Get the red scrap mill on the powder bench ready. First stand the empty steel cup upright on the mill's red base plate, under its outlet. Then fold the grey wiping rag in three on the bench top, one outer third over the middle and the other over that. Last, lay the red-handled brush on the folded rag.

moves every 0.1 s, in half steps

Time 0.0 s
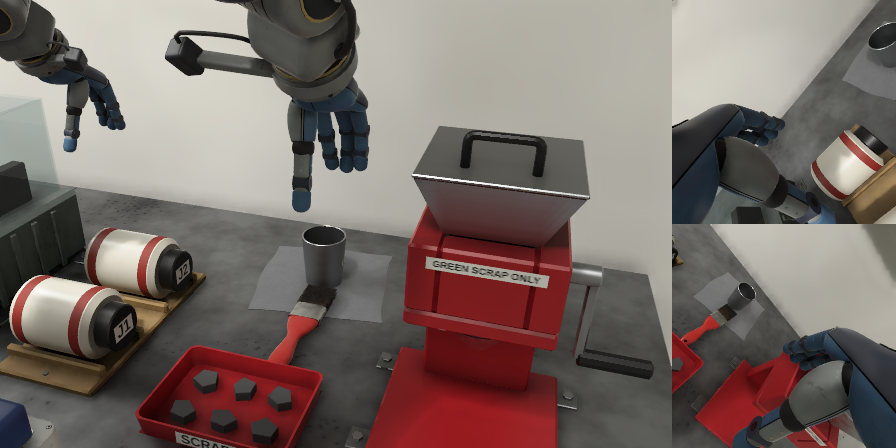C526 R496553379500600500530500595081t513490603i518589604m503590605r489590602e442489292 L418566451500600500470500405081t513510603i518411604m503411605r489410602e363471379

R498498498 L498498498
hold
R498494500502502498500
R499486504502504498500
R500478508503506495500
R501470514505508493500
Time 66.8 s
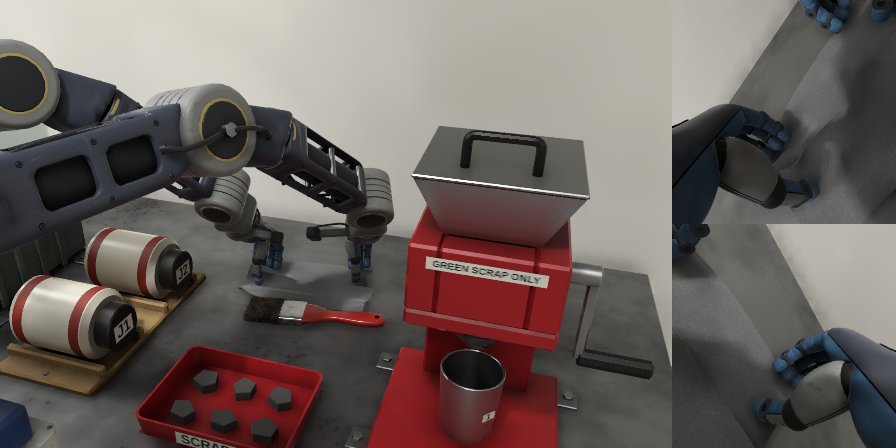C526 R509641486500600501499499600031t512517604i518561605m503561605r490562602e462553412 L470640484500600499465499406046t513488605i518429605m504429605r489433602e404544426

Ri500499500 L501474506i500502500m500503500r500503500
L505464517t500508500i500496500m500496500r500492500
L505470527r500491500
L507478527
Rt501499501 L505488515
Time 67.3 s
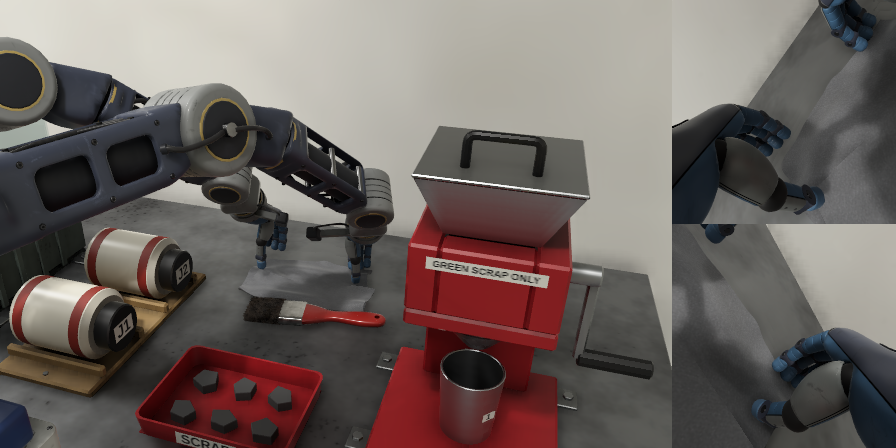C526 R509641486500600501500499600032t512516604i518561605m503561605r490562602e462552412 L472634490500600500465500406057t513495605i518426605m503426605r489426602e402544427

Rt501500501m501500500
Ri500499499
hold
hold
Ri500501501m499500500 L498498500500502500500t500496500i500504500m500505500r500505500
Rt501499500i500501501 L499500504t500489500i500512500m500512500r500512500
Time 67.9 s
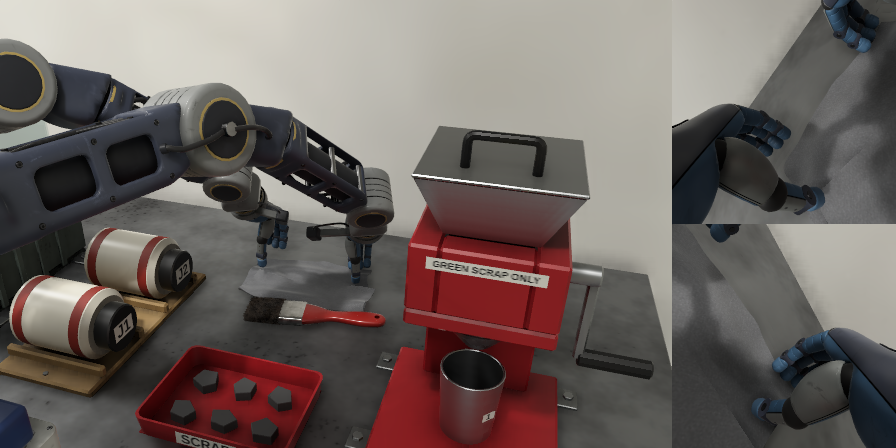C526 R509641486500600500499500600031t512517605i518561605m503561605r490562602e462552412 L472634490500600500464499407053t513494605i518428605m504428605r489428602e402545427

L498504509500504500500m500512500r500512500
L498508509502506500500t500491500i500505500m500505500r500505500
L500512510502506498500t500497500i500504500m500503500r500503500
Rt501500500 L500512510500506498500t500500499i500501500m500501500
Rm501500500 L500516508500506500500t500496499i500505499m500503499
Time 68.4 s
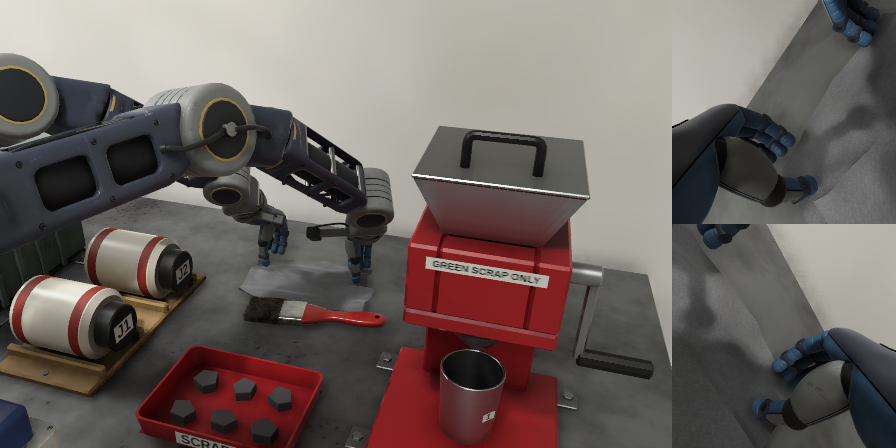C526 R509641486500600500499500600031t512517605i518561605m503561605r490562602e462552412 L472637493500600500459500409034t513484604i518438605m504438605r489438602e401550429

Rt501500499 L499518504t500500499i500501500m500501500
L500516500t500495500i500503500m500501500
Ri500501500 L500514500t500491499i500504500m500502500r500506500
L498510498t500500501i500499500m499500500r500501500
L498506498i500498500m500499500r500499500
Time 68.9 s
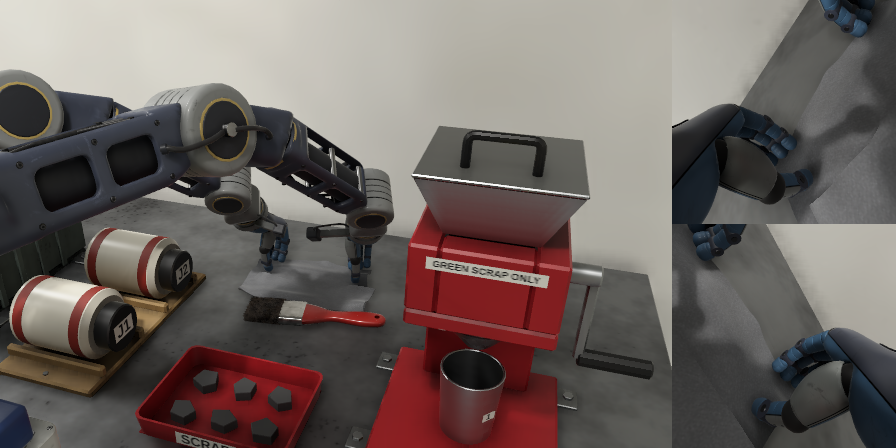C526 R509641486500600501499499600031t513517604i518561605m504561605r490562602e462552412 L472641494500600500458500409026t513479604i518441605m503440605r489441602e401554429

Rm499500500 Li500497500
Rt500502500i500499500r500494500 Lt500504500i500497500
Rt500506500i500496500m500498500
Lt500504500
Rt500505500m500498500r500497500 Lt500504500
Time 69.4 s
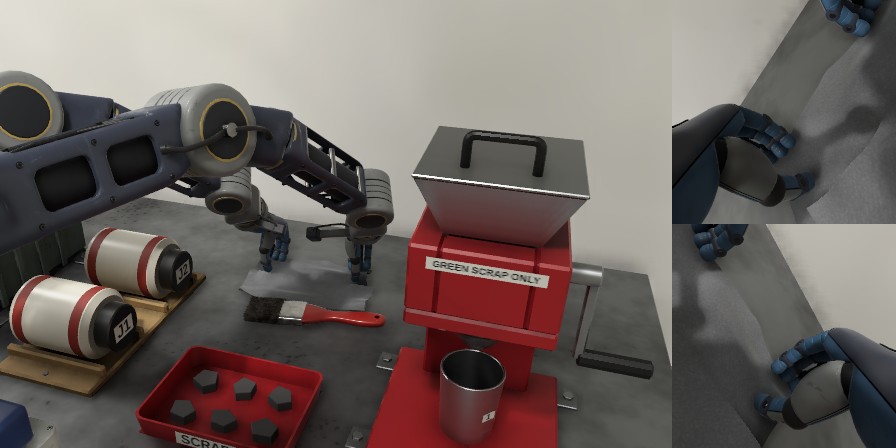C526 R509641486500600501500499600024t513522604i517558605m504559605r490556602e462553412 L472641494500600500459500409029t513481604i518439605m504440605r489438602e401555429

Rt500504500i500497500m500498500r500497500 Lt500498501i500503501m500503501r500505500
Rt500507499i500494499m500496500 Lm500504501
Rt500508498i500493498m500496499r500497500 Lt500496500i500504500m500505500r500505500
Rt500508498m500496499 L495506495t500494500i500507500m500506500r500505500
R499504496i500495499m500497499r500497500 Lt500494500m500505500r500505500
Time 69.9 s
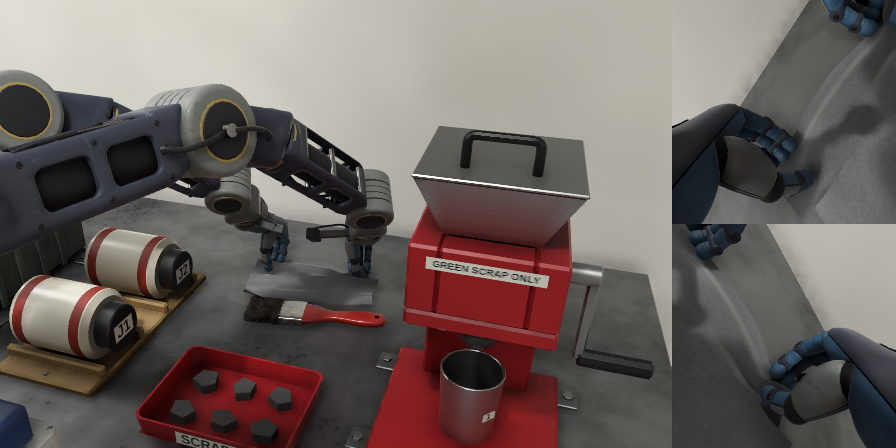C526 R509641486500600501500499600010t513531602i517552604m503554604r490552602e462553412 L472641494500600500458501409019t513477605i518445606m504446605r489445602e401554429

R499504496m500498500 L497506496i500506500m500505500r500505500
Rt500502500 Lt500495500i500506500m500505500r500505500
Ri500498500m500498501r499498500 Lt500494500i500507500m500505500r500505500
R497506494t500502500i500498500 L495506497t500493500i500507500m500506500r500505500
Ri500498500m500498500r500498500 Lt500492499i500508499m500506499r500505500
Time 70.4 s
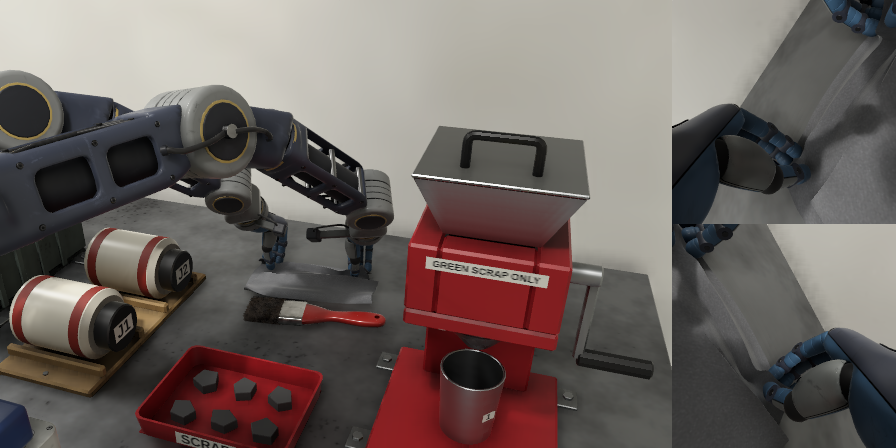C526 R509641486500600501499499600003t514534602i517548604m504551604r489549602e462553412 L472640494500600500458501409005t513471605i518453606m504453606r489453602e402555429

Rt500502500i500498500r500498500 Lt500498499i500508498m500506499r500506500
Ri500497500m500499500 Li500507498m500506499r500506500
Rt500503499m500498500r500498500 Lm500505500r500506500
Lm500505500
Rt500504499i500497499m500498500r500498500 Lt499497500i500501500m500500499
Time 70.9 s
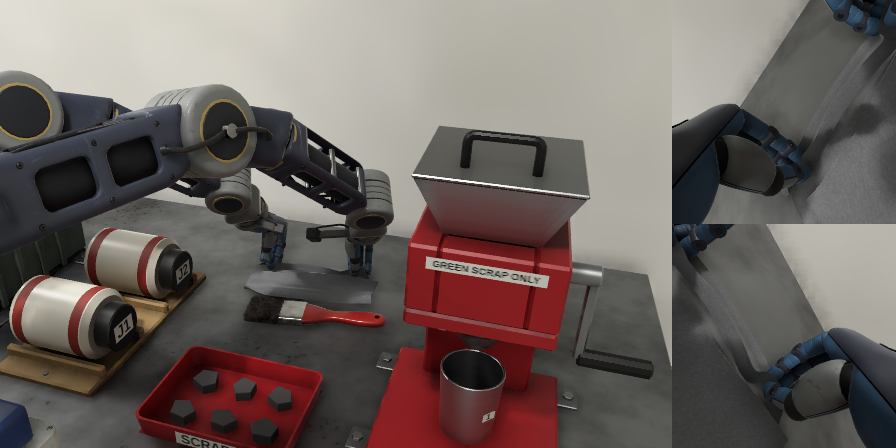C526 R509641486500600501500499600002t514534602i518548604m504549604r489547602e462553412 L472641494500600500458501409001t513472605i518458605m503459606r489461603e401555429

Lt500492498i499503499m500501499
R499506494i500497499 Lt500487496i499506497m500502498
Rm500499500 Lt501486495i499508497m500504498r500501500
hold
Rm500499500
Ri499496499
hold
Rt500504499
Ri500496499m500499500r500499500
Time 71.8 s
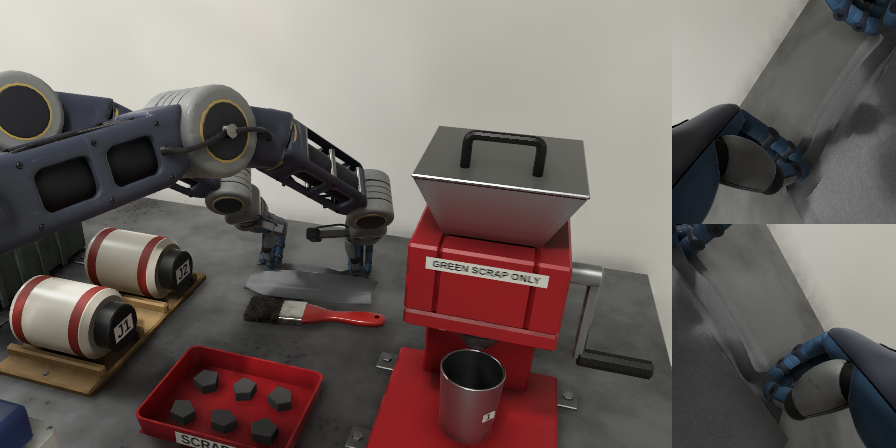C526 R509641486500600501499499600001t513534602i517548604m504548604r489546602e462553412 L472641494500600500458500409000t513470605i518458605m503458605r489462602e401555429

R498502492 L495502493
R498498490 L494498489
R497490484t500504499i500495499m500499500 L493492483
R496480478t500504499r500499500 L492482477
R495472474t500505499m500499500r500499500 L494474471
